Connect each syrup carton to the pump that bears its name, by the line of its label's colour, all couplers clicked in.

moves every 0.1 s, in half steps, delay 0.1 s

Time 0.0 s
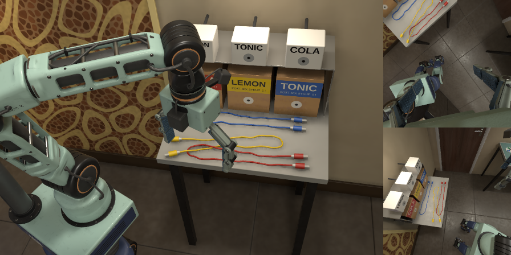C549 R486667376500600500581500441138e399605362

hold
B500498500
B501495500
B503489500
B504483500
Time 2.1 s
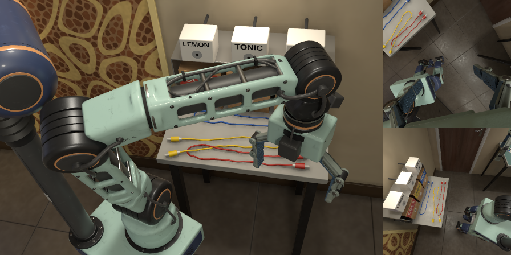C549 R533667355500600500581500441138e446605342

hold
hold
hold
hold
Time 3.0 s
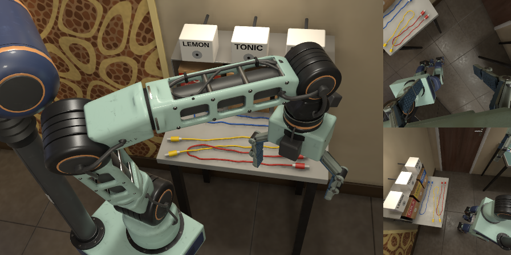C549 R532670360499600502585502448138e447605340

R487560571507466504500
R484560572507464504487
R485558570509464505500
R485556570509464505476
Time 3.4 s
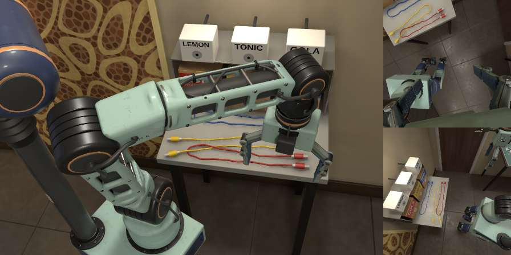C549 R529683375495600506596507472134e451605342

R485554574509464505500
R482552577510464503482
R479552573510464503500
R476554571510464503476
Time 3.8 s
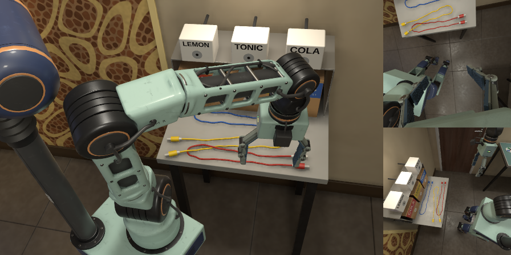C549 R526695391489599509599511500102e457603350

R471554571510464503500
R462556571509464505478
R455552567509464505500
R453548566510464503481
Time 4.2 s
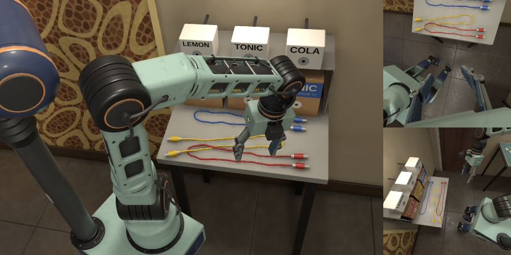C549 R519707407482598511595514527072e460601364

R453548563510464503500
R450548559509464505484
R447548557509462505500
R445548556509464505487
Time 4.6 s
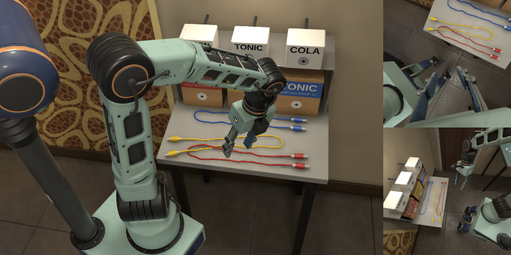C549 R506719422475596511581515557048e460602379

R444550553509464505500e491514573
R445554556509464505492e490518577
R447554557510464503500e495520573
R448552558509464505497
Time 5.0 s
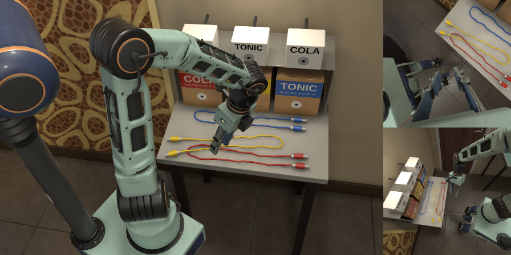C549 R496729433470595508565514575034e458606396

R445550556509464505500
R443548555509464505500
R444548551509464505500
R444552551511462504500e493532556
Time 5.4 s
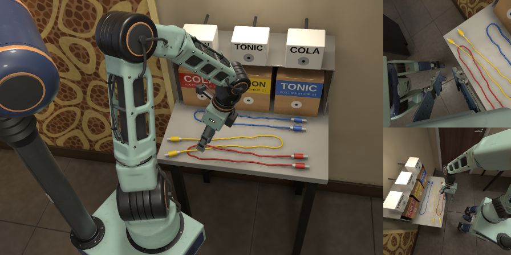C549 R484740445464593504541512590032e458612410

R446556554511464504500
R448558558509464505500
R450560559509464505500
R450562555509464505500
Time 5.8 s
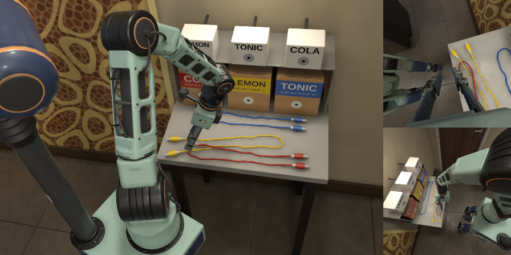C549 R472753457461592499514507599032e457621424

R450558547509466505500e493546553
R452552540509470505500e489542544
R459542527508476502500
R472532516506484501500
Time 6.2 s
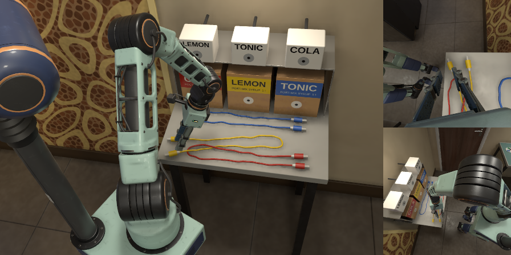C549 R461765466458591494489502599032e455630434

R484522507
R492514502502498501500
hold
hold
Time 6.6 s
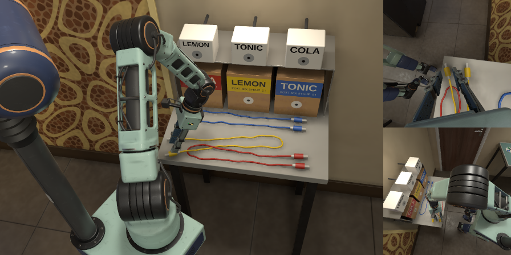C549 R458769467458590493483500599032e455633436

hold
hold
hold
R498512499
R498524496
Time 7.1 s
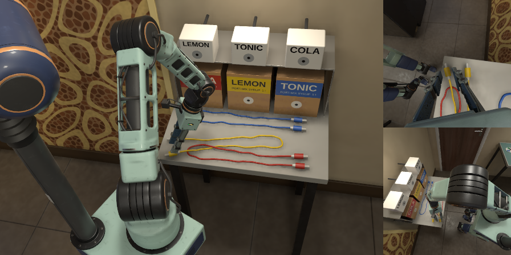C549 R458770467458590494484499599032e456633436

R499530497
R503530499
R501528498
R498522499
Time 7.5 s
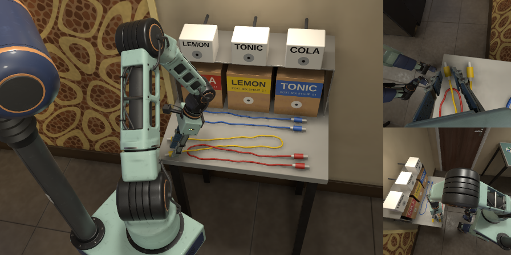C549 R458777467458590493484500599032e457637439

R498512499
hold
hold
R500500500500500500468
hold
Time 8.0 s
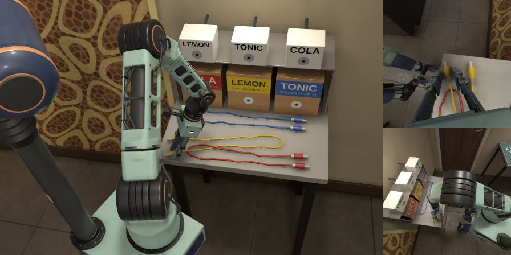C549 R458778467458590494484499599032e458638440

hold
hold
R500496500
R502480501
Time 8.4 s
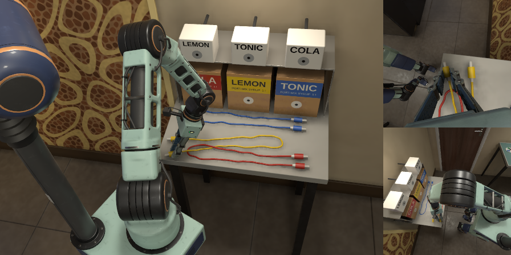C549 R458778467458590493484500599019e458638440

R504462500500502500500e487476483
R509448500500512500500
R509448500500522500500
R509458500500520500500
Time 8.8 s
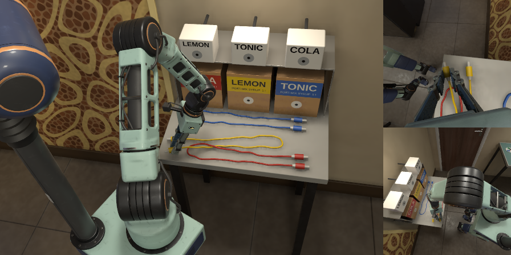C549 R459770467458591497490499599019e456631434

R506472501499514502500
hold
R503496499
hold
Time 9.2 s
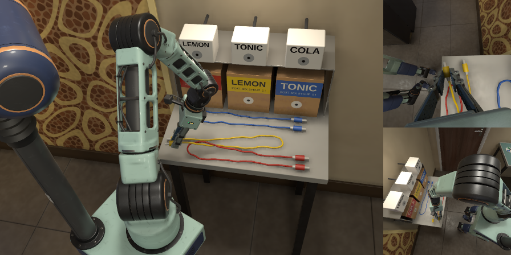C549 R460764467457590500499500600019e457628432

R500500500
hold
hold
R506496501501506498500
R518488501501514498500
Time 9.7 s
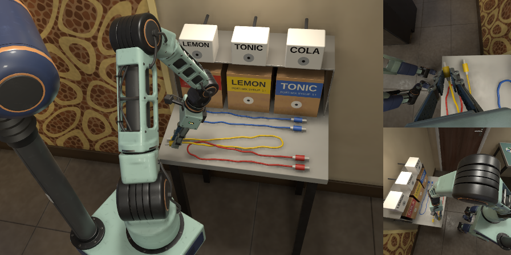C549 R461764467458591501502499600019e457628431

R532478500500522500500
R545472502499530502500
R552468502500536500500e512482479
R554468503500538500500
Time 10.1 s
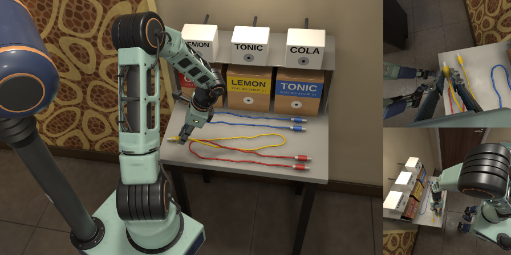C549 R470759468458590510521499598019e459624427

R552472502500538500500
R555476501500538500500
R555478501500538500500
R556480502500538500500
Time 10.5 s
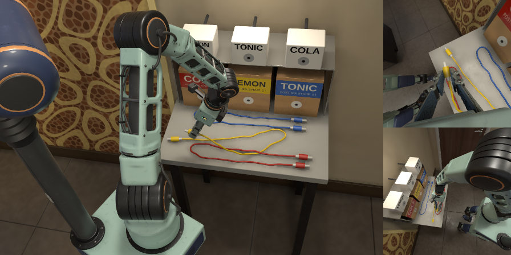C549 R481753468463590522549499587019e463620422

R556486507500538500500
R558492512500538500500e508500498
R558496515501538498500e508504502
R556500516501538498500e509506505
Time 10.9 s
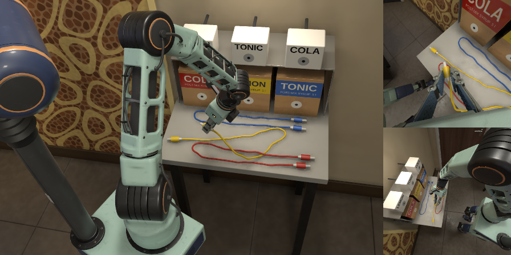C549 R494751470470590531571499570019e465620421

R556504518501540498500e509508508
R554508522502538501500e509512512
R550512526502538501500
R546516528501538498500
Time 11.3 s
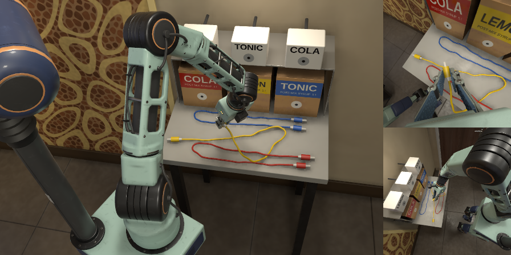C549 R506752474480590539588500547019e467623424

R541518533501538498500
R540522534501538498500
R539526536500540500500
R538528538500540500500
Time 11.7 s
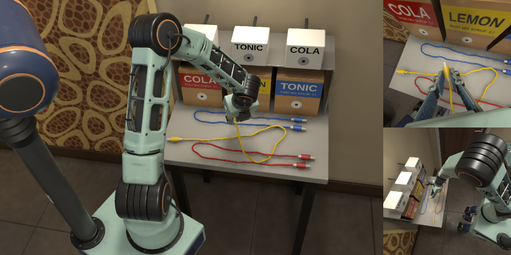C549 R515757481492590543598500519019e468627429

R535526540501538498500
R535524543501538498500
R531524543503536499500e488530530
R523524541503534499500
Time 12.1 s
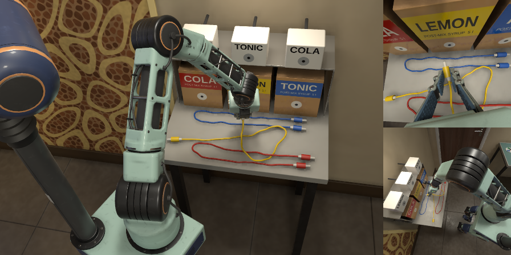C549 R523764491506589544599500488019e467633435

R517518539501526498500
R513510537501516498500
R510506531500508500500
R506502522
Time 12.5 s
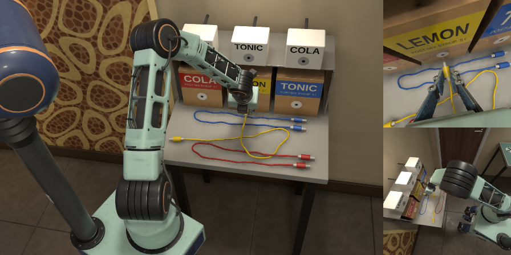C549 R526766499511589543597499477019e466638439

R503500511
hold
hold
hold
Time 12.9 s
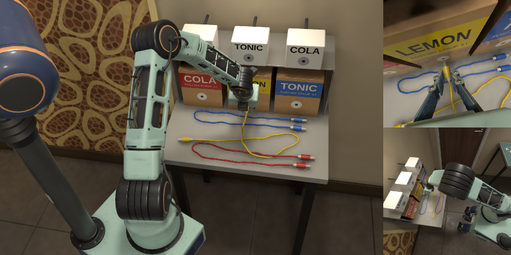C549 R526766499511589544597499477019e466639440

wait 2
R502500508497500501500
R504500514
R504500516497500501500
R504498516
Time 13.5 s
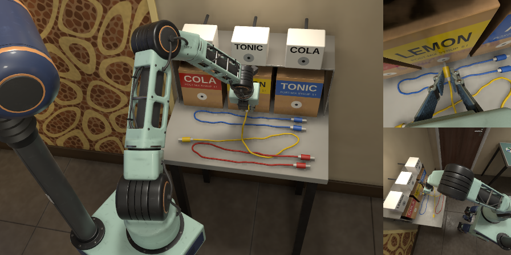C549 R527766501510590542597500477019e465641441

R504498518
R503500520
R505500524
R506500526
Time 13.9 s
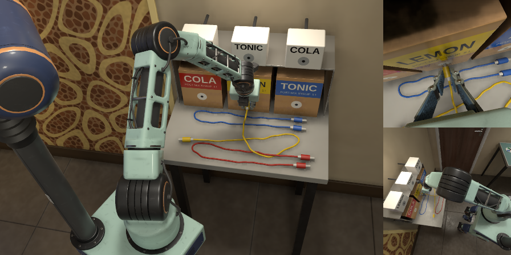C549 R527766505510590541597500477019e465643442

R507500525
R507498525
R506498522
hold
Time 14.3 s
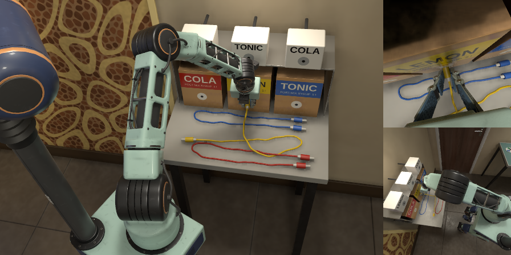C549 R528766507510591540597500477019e465645443

R502500508
R501500503
R501498498
R500498496
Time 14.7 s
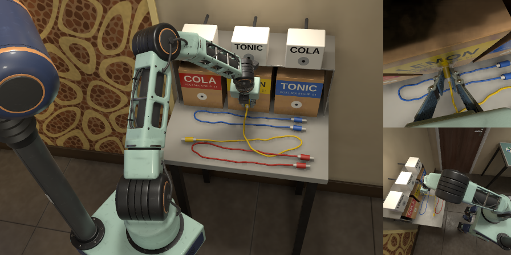C549 R528766507510590542597500477019e465643443

hold
R500498496
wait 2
R500498496500500500514
R500498496500500500513
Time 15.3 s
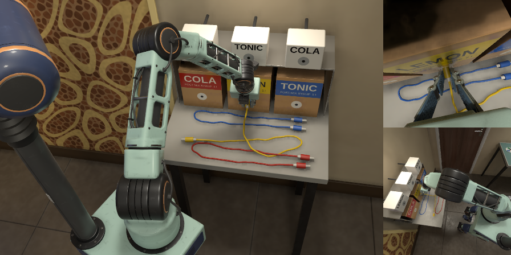C549 R528766506510590542597500477019e465643443

hold
hold
hold
hold
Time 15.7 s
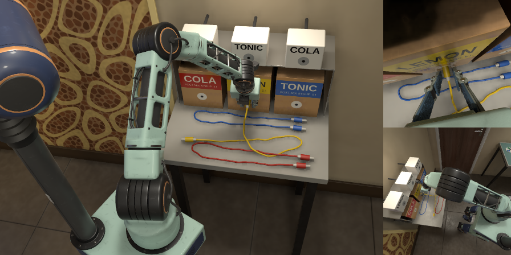C549 R528766506510590542597500477032e465643442

hold
hold
R498484487
R496466475500504500500
R494458469502516501500e473462478
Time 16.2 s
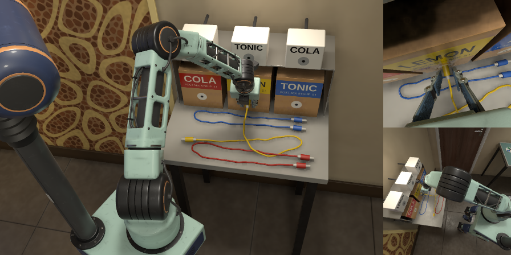C549 R527762503511590542597500476032e464639440

R494460469503528502500e466464478
R503462470505536503500e469468478
R515464469504538505500
R521468471504536505500
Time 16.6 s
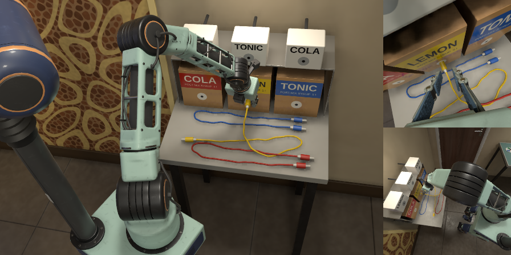C549 R528754496519589542588503453032e458632435

R527472472503536502503
R535476471503536502500
R540482474504536505497
R544486479504536505500
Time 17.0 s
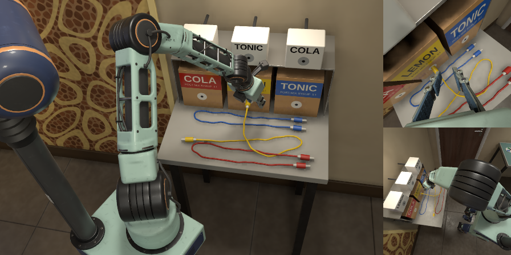C549 R535749490528588538572507431035e456630433

R544492484505538503500
R545498489503538502500
R550504494503538502500e491538532
R552510497505536503500e496544535
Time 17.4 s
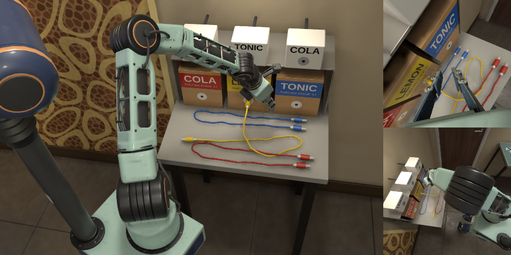C549 R545748487535588532550511414030e454635438

R548516500505536503500
R547522502506538501503
R543526506506536501500
R542528508505536503497
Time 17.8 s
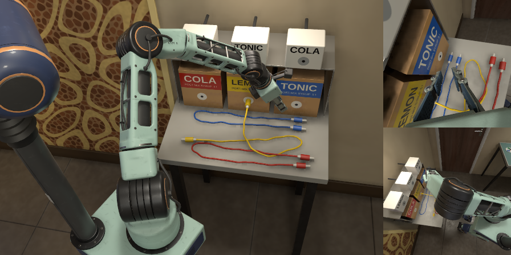C549 R555752488541588525525516404033e455646445

R542530510505538503500
R538536510505538503500
R534540508505536503500
R530538508506534501500
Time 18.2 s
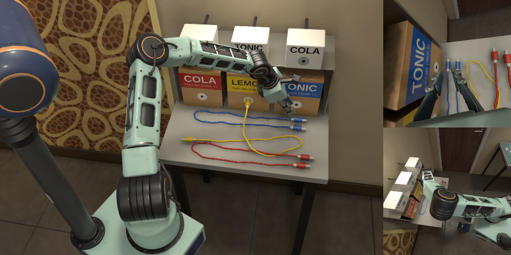C549 R563760490544588516497519402027e457661452

R526534508504530500500
R519528506503524502500
R516524504503518502500e508542509
R511518501
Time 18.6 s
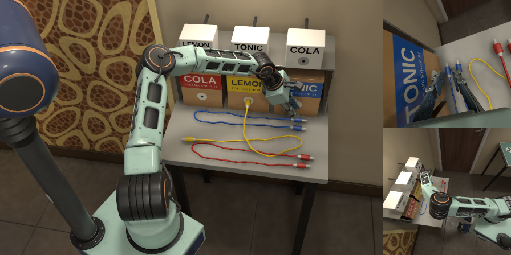C549 R568767491546589509477521405027e459672455

R506514501501502498500
R503506502
hold
R500500500500500500500
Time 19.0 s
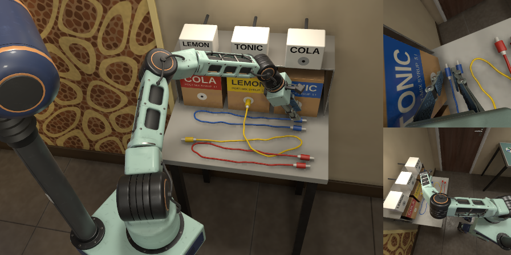C549 R569768491546588509477522405027e460674456

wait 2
R503502499501498507500
R506504501501498514503
R509506500502496524500
R505506503503494532495
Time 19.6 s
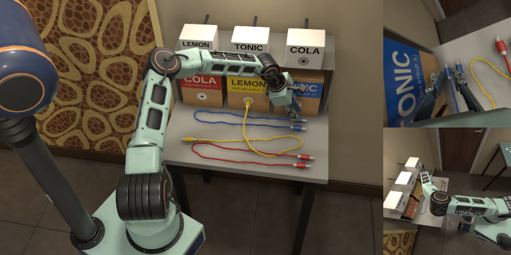C549 R569769491537592511477520405030e468673454

R508504502503494532500
R508508502504494530500
R505520503503496523500
R502530504502496513500
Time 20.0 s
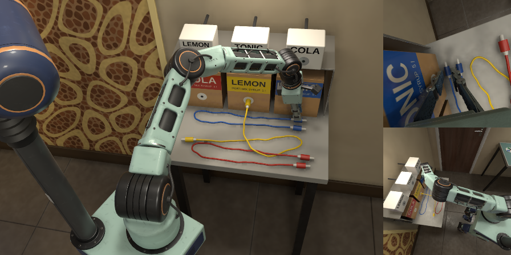C549 R571772492516598513476517404024e484673450

R499534506
R500530504
R501520503
hold
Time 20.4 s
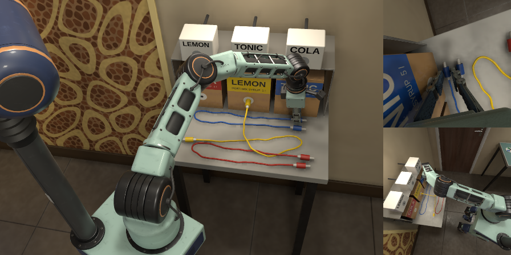C549 R571778493514598514477517404024e486677450

hold
R500500500500500500476
hold
hold
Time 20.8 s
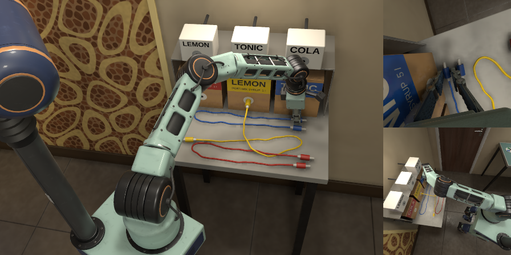C549 R571778493514598514477517404019e486677450

hold
R498498499
R493482492
R489462482500498500500e478468502
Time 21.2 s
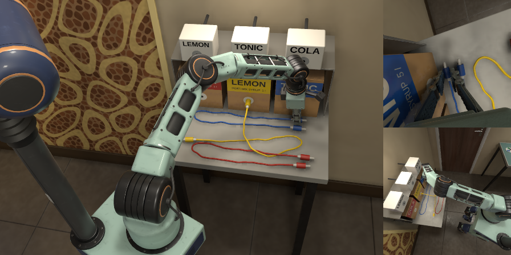C549 R571777492514598514477517404019e485676450

R485446471501492498500e468450500
R481446461499486497500
R483456465499484497500
R490470473499488497500
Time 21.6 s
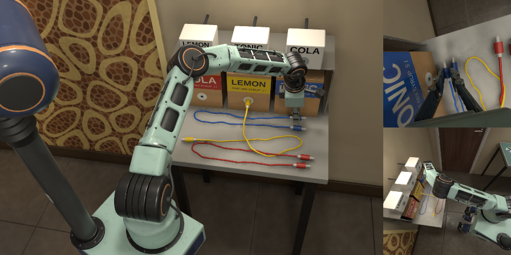C549 R567767486515598516485518403019e479664449

R495484488498492499500
R498494496
hold
hold
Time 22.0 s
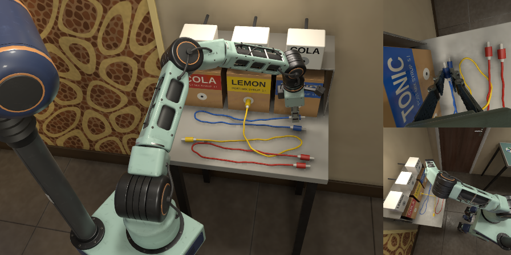C549 R566764483515598516490518402019e478661449

R494490499498494499500
R486476497498486499500
R475460491497476498500
R468452487497468498500
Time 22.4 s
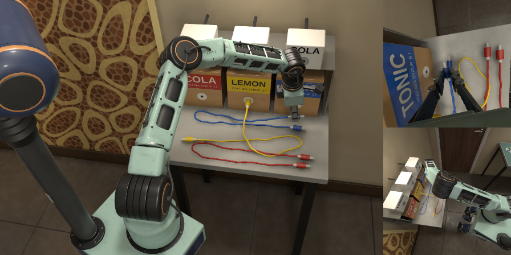C549 R564760483515598516497517402019e476657448

R463448484496466500500e472452484
R461446480494464499500e470454483
R457444482494462499500e468450479
R457444482494462499500e470450476
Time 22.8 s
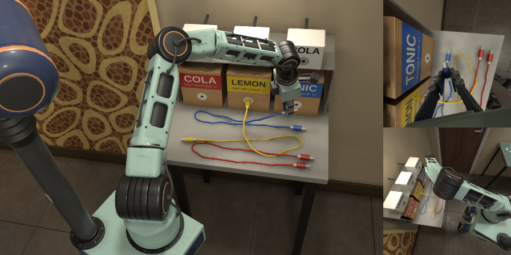C549 R556749479512598517523514404019e469645444

R457446482494464499500e471454474
R455448486494464499500
R454448488494464499500
R452448491494464499500
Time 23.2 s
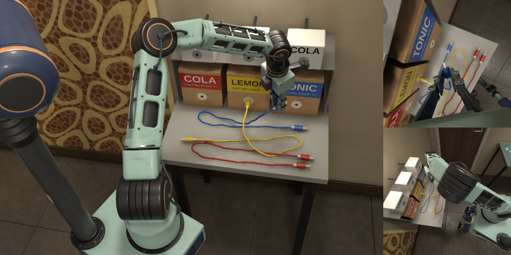C549 R546736476509598516552509415019e462635437

R451448497494464499500
R451450502493464501500
R452452507493464501500e474474476
R454454515496464500500e474478481
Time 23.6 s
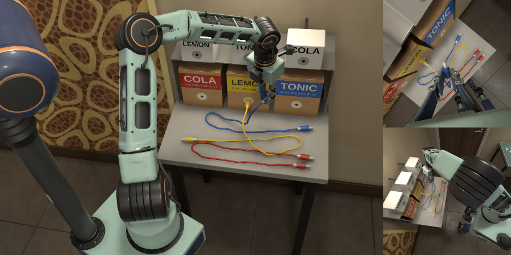C549 R536726476507599514570506429019e455627431

R456456528496462500500
R458458541494462499500
R469466551494464499500
R478472559497464498500
